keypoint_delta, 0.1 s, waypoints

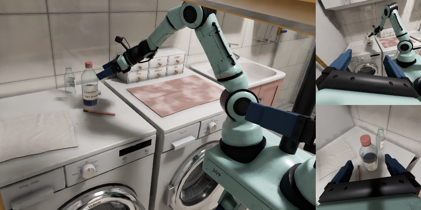R -203 415 1030, -84 54 5, 6 -1 100, 94. L 199 187 333, -52 20 83, 83 33 44, 94. Camera 582, 4 48 88, 100 -9 0

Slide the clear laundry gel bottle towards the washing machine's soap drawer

R494504500 L499500500500499501500499501
